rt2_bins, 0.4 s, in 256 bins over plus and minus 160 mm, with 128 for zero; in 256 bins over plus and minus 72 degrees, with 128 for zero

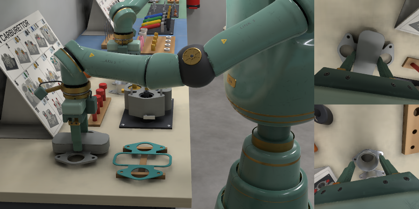R 397 -367 39, 0 0 -100, -96 27 0, 72. L 577 76 34, 0 0 -100, -28 -96 0, 60. Base. Camera 590 1008 529, -20 -89 -40, -98 22 -1

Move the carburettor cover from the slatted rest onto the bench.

0 128 128 128 128 128 128 88 127 128 122 128 128 128 130 128 128 128
